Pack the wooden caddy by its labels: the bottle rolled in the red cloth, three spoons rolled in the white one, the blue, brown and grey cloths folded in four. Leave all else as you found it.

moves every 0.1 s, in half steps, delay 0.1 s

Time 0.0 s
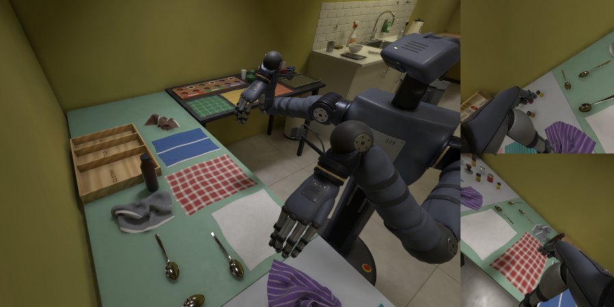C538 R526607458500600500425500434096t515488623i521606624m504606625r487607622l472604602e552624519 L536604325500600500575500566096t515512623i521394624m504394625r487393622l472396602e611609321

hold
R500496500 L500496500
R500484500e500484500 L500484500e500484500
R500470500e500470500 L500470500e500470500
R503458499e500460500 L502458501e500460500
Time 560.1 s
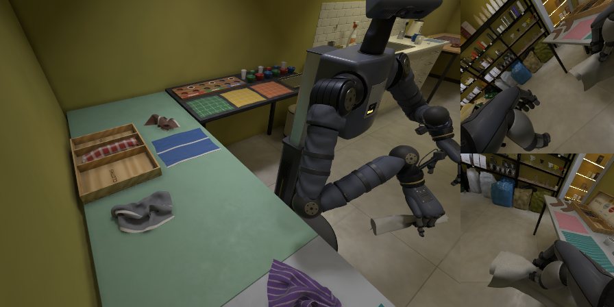C538 R648644368531595506519500402000t516538625i522553626m504550626r487548621l472590609e557636377 L690635409505599487458514590060t515491624i521416625m504416625r487415622l472413609e719617502

B434500499
B432500499
B431500499
B431500499
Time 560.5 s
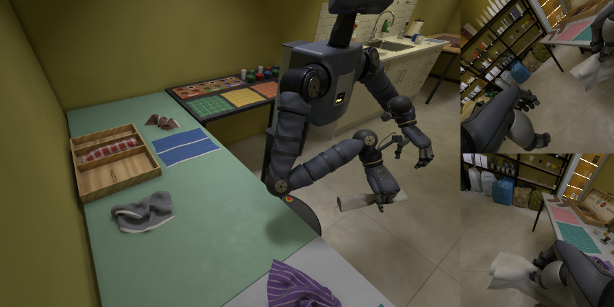C538 R631644388532595506519500402000t516538625i522553626m504550626r487548621l472590609e538636400 L673635429506599487458514590060t515491624i521416625m504416625r487415622l472413609e700617525

B432500499
B434500499
B437500500
B442500500
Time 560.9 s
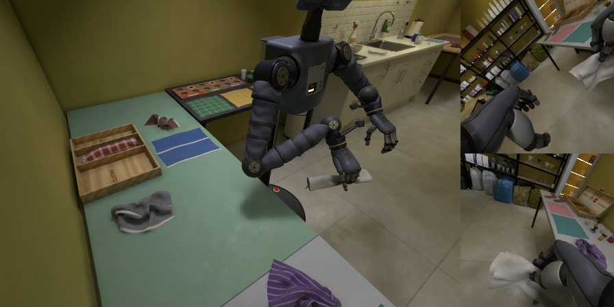C538 R612644411532595506519500402000t516538625i522554626m504550626r487548621l472590609e519636422 L654635452506599487458514590060t515491624i521416625m504416625r487415622l472413609e681617547

B447500499
B452500499
B458500500
B465500500
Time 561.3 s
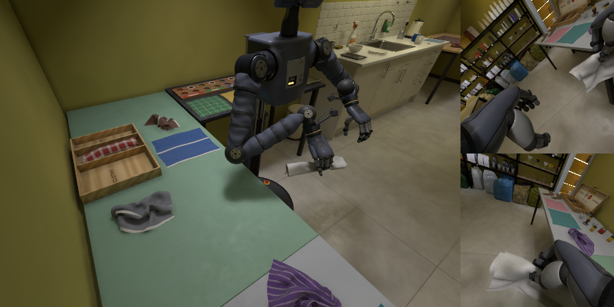C538 R595644431532595506519500402000t516538625i522554626m504550626r487548621l472590609e505636439 L638635471506599487458514590060t515491624i521416625m504416625r487415622l472413609e667617563

B473500500
B482500500
B490500500
hold
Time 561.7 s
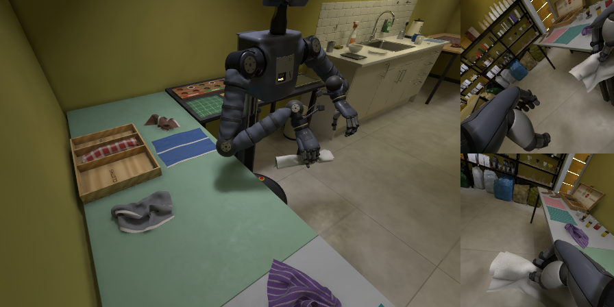C538 R590644437532595506519500402000t516538625i522554626m504550626r487548621l472590609e499636446 L632635478506599487458514590060t515491624i521416625m504416625r487415622l472413609e662617570

B500500498
B501500496
B501500494
B500500493
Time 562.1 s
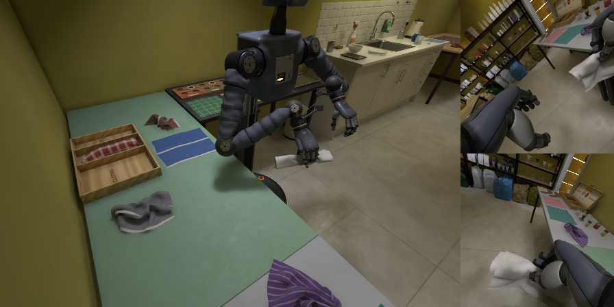C538 R589644437532595506518500402000t516538625i522554626m504550626r487548621l472590609e498636446 L632635477505599487459514590060t515491624i521416625m504416625r487415622l472413609e662617569

B500500491
B500500489
B500500488
B500500487
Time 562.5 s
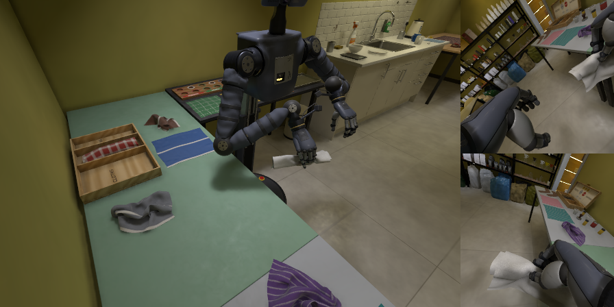C538 R586644436532595505515500401000t516538625i522554626m504550626r487548621l472590609e495636448 L630635474505599487462514591060t515491624i521416625m504416625r487415622l472413609e663617565

B500500486
B500500485
B500500484
B500500483
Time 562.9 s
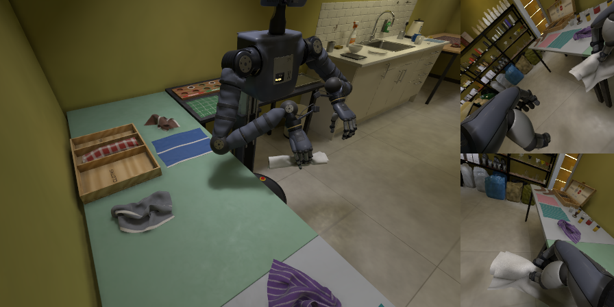C538 R581644434532595503510500401000t516538625i523554626m504550626r487548621l472590609e491636450 L627635470504599487466514593060t515491624i521416625m504416625r487415622l472413609e664617560

B500500483
B500500483
B500500483
B500500483
